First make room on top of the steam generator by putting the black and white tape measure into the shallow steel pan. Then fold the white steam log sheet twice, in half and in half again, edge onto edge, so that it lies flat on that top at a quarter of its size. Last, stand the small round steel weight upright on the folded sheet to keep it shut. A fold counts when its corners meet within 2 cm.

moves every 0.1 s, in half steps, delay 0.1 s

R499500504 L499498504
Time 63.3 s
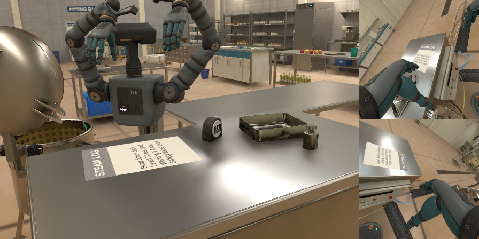C516 R431529552500600500468500405096t515488623i521606624m504606625r487607622l472604602e387511608 L492519545499600500532500595096t515512623i521394624m504394625r487393622l472396602e531521598

R499494504 L499494504
R499480504e503482499 L499480504e499482497
R497464503e501464498 L497464503e501464498
R497452503e501456498 L497452503e498454499
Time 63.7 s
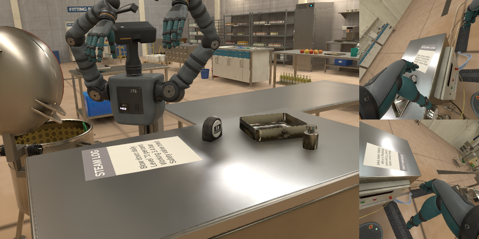C516 R431525552500600500468500405096t515488623i521606624m504606625r487607622l472604602e388507608 L492515545499600500532500595096t515512623i521394624m504394625r487393622l472396602e531517598

R497450503e504458499 L499450504e496454499
R499456504e503458499 L499454504e498458499
R499468504e496460499 L499466504e506464500
R499484504e494474498 L499484504e508480501
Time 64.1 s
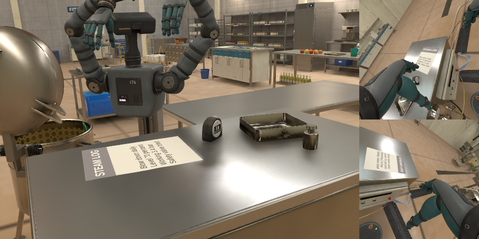C516 R431515552500600500468500405096t515488623i521606624m504606625r487607622l472604602e388498608 L492505545499600500532500595096t515512623i521394624m504394625r487393622l472396602e531507598

Le504494499
hold
hold
hold
L506512489500492500500t500499500i500501500m500502500r500502500l500501501
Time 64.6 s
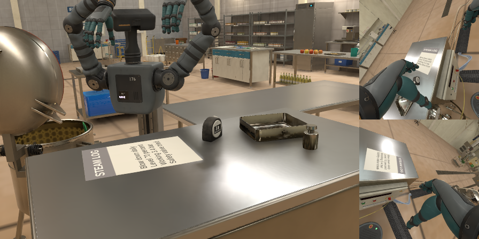C516 R431515552500600500468500405096t515488623i521606624m504606625r487607622l472604602e387497608 L492505545499600500532500595096t515512623i521394624m504394625r487393622l472396602e531506598

L513530473500480500500t500493501i500507501m500507500r500507500l500505503
L521544456500472500500t500489501i500512501m500512500r500512500l500508504
L526552448498468499500t500485501i500514501m500512500r500512500l501508504
L527554446498464499500t500488500i500511500m500512500r500512500l501508504
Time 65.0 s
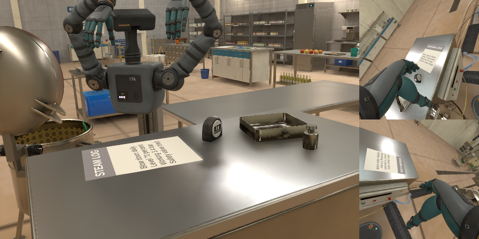C516 R431515552500600500468500405096t515488623i521606624m504606625r487607622l472604602e387497608 L496513537499600500516500599084t515503624i521404625m504403625r488403622l472402606e534509597

L526554450498464499500t500494500i500502500m500501500r500506500
L526554450500464500500t500482500i500509500m500506500r500505500l500505502
L526552450500464500500t500497500i500501500m500501500r500502500l500501501
L526552448499464497500t500488499i500506500m500505500l500502501
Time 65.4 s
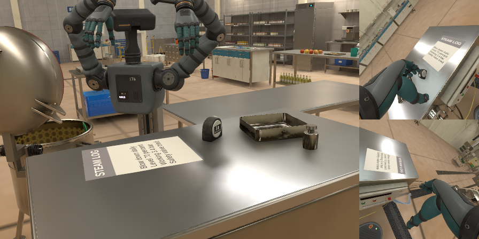C516 R431515552500600500468500405096t515488623i521606624m504606625r487607622l472604602e387497608 L502525525499600500488500599059t515487625i521415626m504411625r488412622l472409609e536511594

L526554448499464497500t500507500i500498500m500501500
L524552449498466499500
L524552449498466499500
L526552448500464500500e490504454
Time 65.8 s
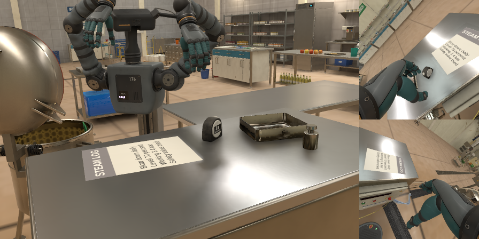C516 R431515552500600500468500405096t515488623i521606624m504606625r487607622l472604602e387497608 L508537512500600500462500593062t515491625i521414626m504413625r488413622l473411609e534510589

L526552448500464500500e490508448
L526554448498464499500e483504452
L526554448498464499500e475502449
L526552448498466499500e479512442
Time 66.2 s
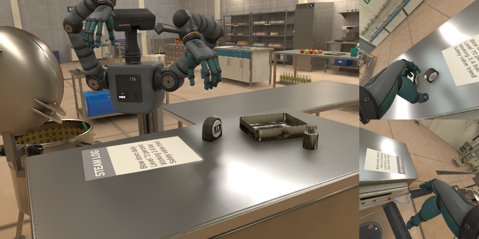C516 R431515552500600500468500405096t515488623i521606624m504606625r487607622l472604602e387497608 L515550500500600500438499579064t515493625i521414626m504413625r488413622l473411609e530511578

L526550450499468497500e480518440
L519540462498474499500
L513526475498482499500
R498498506 L506512489
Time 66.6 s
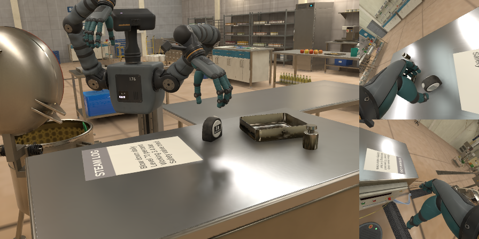C516 R431515552500600500468500405096t515488623i521606624m504606625r487607622l472604602e387497608 L520560489500600500422500563064t515493625i521414626m504413625r488413622l473411609e526514568

hold
hold
hold
L499498504500498500500
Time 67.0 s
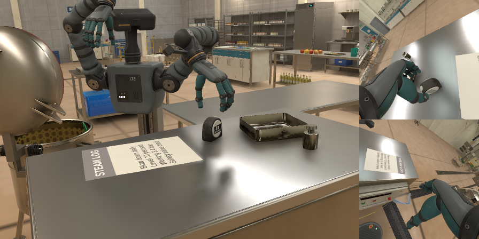C516 R431515552500600500468500405096t515488623i521606624m504606625r487607622l472604602e387497608 L520561488500600500421500562064t515493625i521414626m504413625r488413622l473411609e526514567

hold
L497508503500500500500
L497524503
L499536504
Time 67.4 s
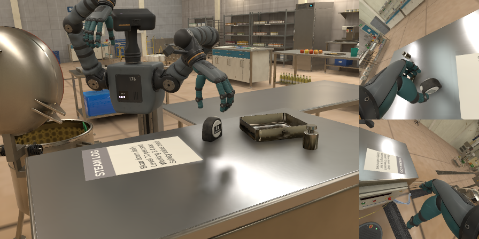C516 R431515552500600500468500405096t515488623i521606624m504606625r487607622l472604602e387497608 L520562488500600500421500561064t515493625i521414626m504413625r488413622l473411609e526515567

L499542504
L499544504
L499544504
L499540504
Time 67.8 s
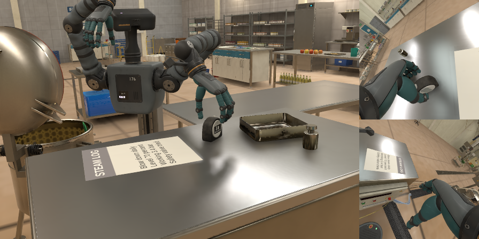C516 R431515552500600500468500405096t515488623i521606624m504606625r487607622l472604602e387497608 L520572488500600500421500561064t515493625i521414626m504413625r488413622l473411609e528517566

L497532501
L499522504
hold
L499500504499500502500
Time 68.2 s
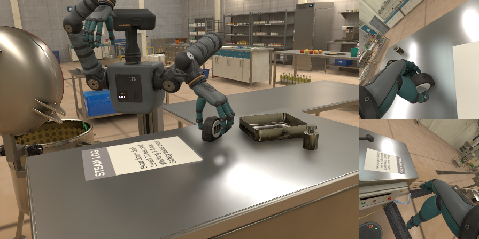C516 R431515552500600500468500405096t515488623i521606624m504606625r487607622l472604602e387497608 L520579488500600500421500561064t515493625i521414626m504413625r488413622l473411609e529519565

hold
Lt500496500i500504500m500506500r500506500l500504500
Lt500490500i500510500m500511500r500511500l500510500
Lt500489500i500511500m500512500r500512500l500510500
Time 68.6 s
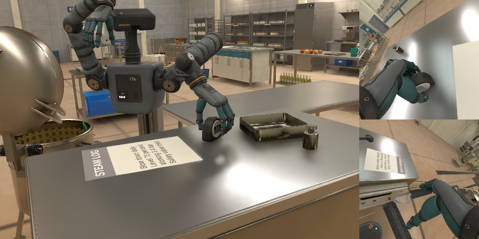C516 R431515552500600500468500405096t515488623i521606624m504606625r487607622l472604602e387497608 L520579488499600500421499561060t515491625i521416626m504416625r488416622l473414610e529519565

Lt500490500i500511500m500512500r500512500l500510500
Lt500490500i500513500m500512500r500512500l500511500
Lt500490500i500513500m500512500r500512500l500510500
Lt500489500i500507500m500506500r500505500l500509500
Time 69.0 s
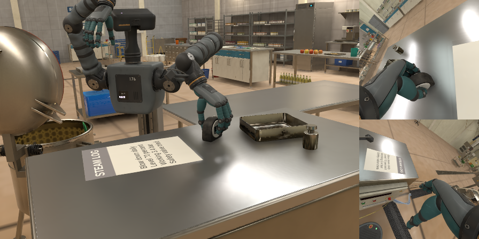C516 R431515552500600500468500405096t515488623i521606624m504606625r487607622l472604602e387497608 L520579488499600500421499561031t515478625i521431626m504432626r488432622l473428610e529519565

Lt500497499i500503499m500501499r500503500
Lt501488496i500506497m500502498l500505500
Lt501480493i499511496m500505497r500503499
Lt501478493i499512496r500504499
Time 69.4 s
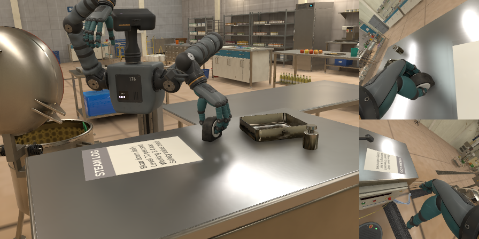C516 R431515552500600500468500405096t515488623i521606624m504606625r487607622l472604602e387497608 L520579488499600500421499561028t516477624i521434625m504434625r487435622l472436610e529519565

Lt501478494i499513497m500506498l500501500
hold
hold
Li500513496
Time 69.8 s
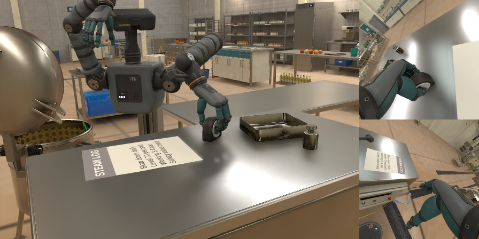C516 R431515552500600500468500405096t515488623i521606624m504606625r487607622l472604602e387497608 L520579488499600500421500561026t516476624i521434626m504434625r487435622l472438610e529519565

hold
hold
L497494508
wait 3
L497474503
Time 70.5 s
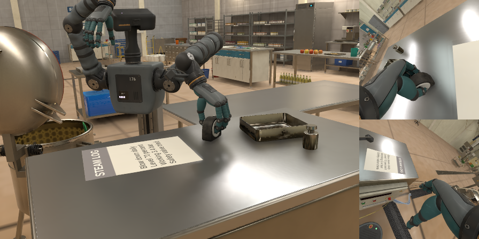C516 R431515552500600500468500405096t515488623i521606624m504606625r487607622l472604602e387497608 L520578488499600500421499561026t516476624i521434626m504434625r487435622l472438610e529519565

L501448504t499478494
L513432506499504497500
L531428508499508497500
L559444514500516500500
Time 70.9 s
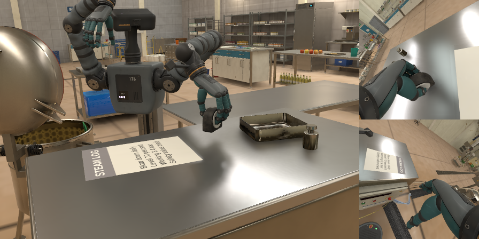C516 R431515552500600500468500405096t515488623i521606624m504606625r487607622l472604602e387497608 L522567488501600500422501563026t515476624i521434626m504434625r487435622l472438610e530517569

L586466521502526501500
L600484523500530500500
L602490524500530500500
L600494523501530498500
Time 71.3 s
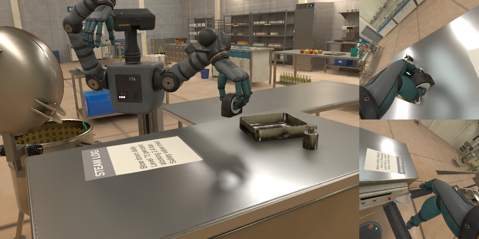C516 R431515552500600500468500405096t515488623i521606624m504606625r487607622l472604602e387497608 L542561492499600500435500576026t515476624i521434626m504434625r487435622l472438610e543526578

L597494524501530498500
L593500525501528498500r501504498
L585508523501526498500
L564520517501520498500
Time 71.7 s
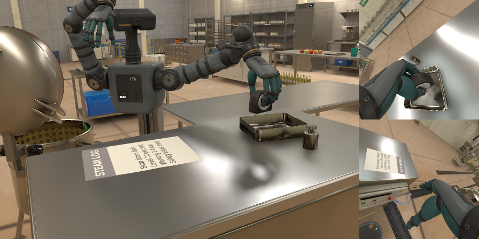C516 R431515552500600500468500405096t515488623i521606624m504606625r487607622l472604602e387497608 L564561497499600500453500588026t515476624i521434626m504434625r487435622l472438610e549538581

L542532514499512497500e511536504
L521542511499506497500m501505499r500503499
L506546506501504498500
L498544506
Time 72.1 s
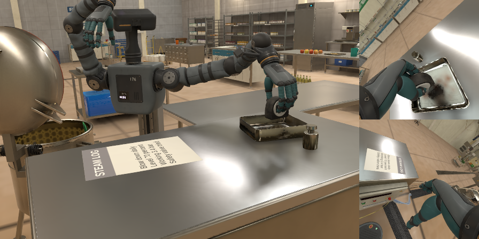C516 R431515552500600500468500405096t515488623i521606624m504606625r487607622l472604602e387497608 L572570498500600500461500592026t515476624i521434626m504434625r487435621l472438610e552546582

L496538505t500484496i500509498m500504499r500502499
L497520508t500494499i500503499m500501499r500501500
Lt500501500i500499500m500499500r500499500l500499500
Lt500501500i500499500m500499500r500499500l500498500
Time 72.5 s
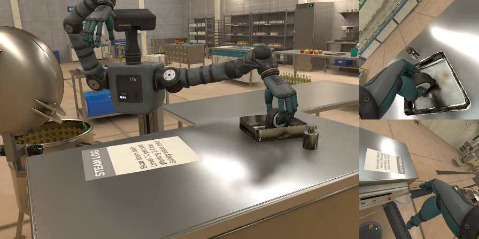C516 R431515552500600500468500405096t515488623i521606624m504606625r487607622l472604602e387497608 L572577498501600500462500592028t515477625i521434626m504434625r487434622l472438610e553547585

Lt500501500i500498500m500498500r500498500l500497500
Lt500502500i500498500m500497500r500497500l500497500
L499500504t500505500i500493500m500494500r500493500l500493500
Lt500509500i500489500m500489500r500489500l499484500
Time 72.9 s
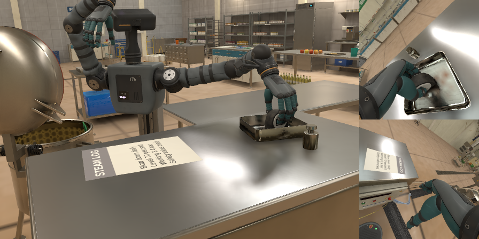C516 R431515552500600500468500405096t515488623i521606624m504606625r487607622l472604602e387497608 L572576498501600500462500592033t515479625i521431626m504431626r487432622l472434610e553547584

Lt500512500i500486500m500486500r500487500l500480500
Lt500508500r500489500
Ll501493499
hold
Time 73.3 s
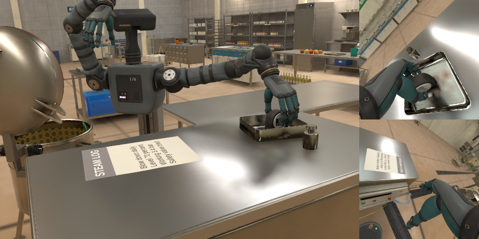C516 R431515552500600500468500405096t515488623i521606624m504606625r487607622l472604602e387497608 L572576498500600500462500592059t515490625i521416626m504416626r487416622l472413610e553547584

hold
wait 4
L496500505
hold
hold
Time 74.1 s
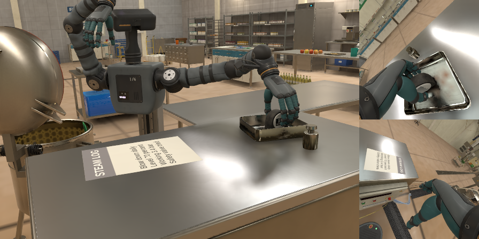C516 R431515552500600500468500405096t515488623i521606624m504606625r487607622l472604602e387497608 L572577498501600500462500592060t515491625i521416626m504416626r487416622l472413609e553547584

hold
Rt505503501i500503499
Rt534524502i501513494m500508499r500503499
Rt557554489i503522488m500522494r499512496l498504497
Rt553580469i505531477m500535486r497525488l494507495
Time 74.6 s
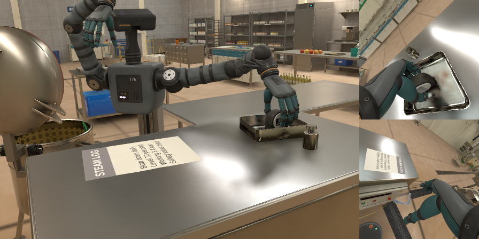C516 R431515552500600500468500405092t550510624i522617619m504616624r487611620l472605602e387497608 L572576498500600500462500592060t515491625i521416626m504416626r487416622l472413609e553547584

Rt515588454m500532484r496527484l491513489
Rt485566462m501521486r497519486l490516486
Ri501507493m501512489r498510492l494511489
Ri501505495r499509491l497506493
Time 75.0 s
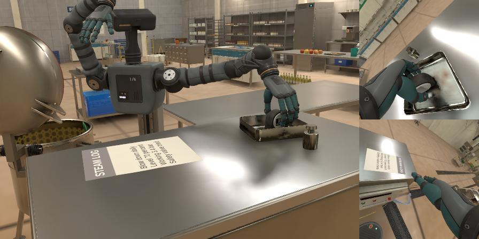C516 R431515552500600500468500405030t563599577i526638603m505650606r483639604l462618591e387497608 L572576498500600500462500592060t515491625i521416626m504416626r487416622l472413609e553547584

Rt493504498m500504496l499503496
R496510501496496499500t496502499i501503496l499504495 L499486504
R494530494492490497500i500503496 L499464504e495504484
R492544487491486497500l499504495 L496448505e492492480
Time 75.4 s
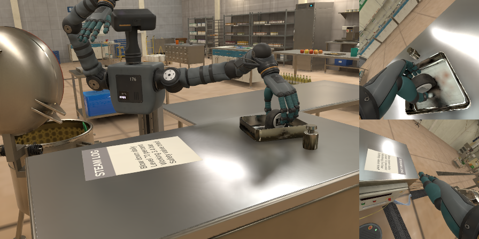C516 R431518551501600497471498404029t555604575i527642599m505654602r483645597l461620589e383498608 L572573498500600500462500592060t515491625i521416626m504416626r487416622l472413609e552547583

R491552484489482496500 L496442505
R491554484486480497500i500502497 L498442506r500499500
R491560484486478497500 L489438502498504499500t500506500i500494500m500494500r500494500l500496499
R490570480483476494500i501503496 L473434497498510499500t500511500i500489500m500488500r500488500l500493498
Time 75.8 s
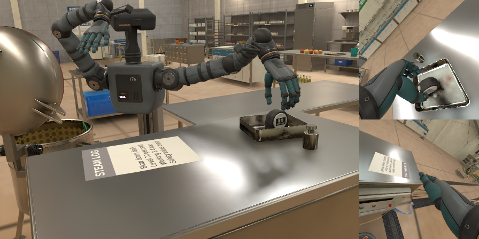C516 R429530546504599488486489402029t555604575i526642599m505654602r483645597l461621588e372503606 L572560498501600500463500593062t515492625i521414626m504415626r487414622l472412609e549538581

R487578475481472494500i501503496 L449456489497518497500t500516500i500484500m500484500r500487500l500489496
R486578474480472495500 L424488483497528495500t500515499m500485500r500486500l500490496
R487578475482472496500i500502498e450548492 L414508479497534495500i500493499l500492496
R489578475482472496500i500503497 L414514479496534494500i500497499l500495497
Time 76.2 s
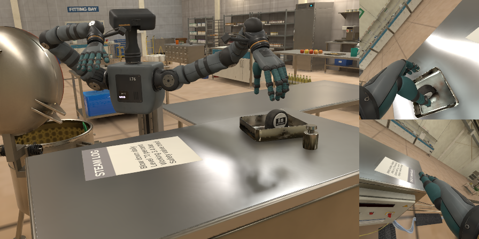C516 R427548539512596476506475403029t555604575i527643598m505654602r483645597l461621588e358513604 L557555494504600499481502598096t515509624i521398626m504396626r487397622l472399604e547535579

R489576475480472495500i500502497 L416516480496534494500
R489576477481472494500i500502497 L416516480497536497500
R487578477481472494500 L416514480497536497500
R487578475480472495500i500502498 L416514480496534494500
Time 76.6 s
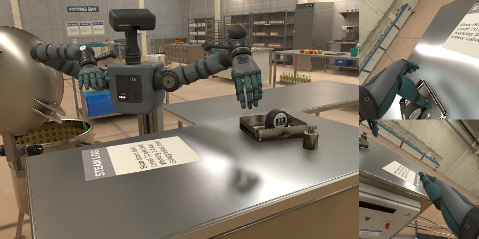C516 R425565533522592466526461411029t555604575i527643598m505654602r483645597l461621588e348528602 L539559488507600495508505600096t515511623i521397625m504395626r487396622l473400605e546535577

R487578475480472495500 L420514481496534494500
R488578473480472495500i500502497 L422514482497536497500
R486582472481472494500 L422512482497536497500
R488586473481472494500i500499500 L420514481496534494500
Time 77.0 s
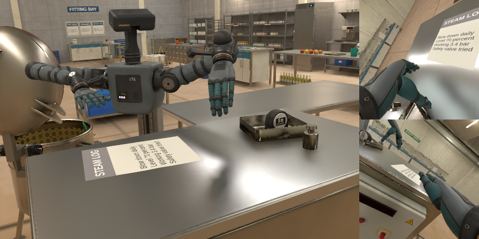C516 R424582526533585460542448425030t555604575i527645595m505654602r483645597l461621588e342547601 L522562483509599490535506594096t515511623i521398625m504395626r487396622l473400605e543532572

R491588478484478497500i500499501e494594492 L420514481496534494500
R495586484488484498500e502598494 L420514481495536496500
R500580487492490497500e508590496 L422512480495536496500
R506578494e513584498 L422512480497534497500
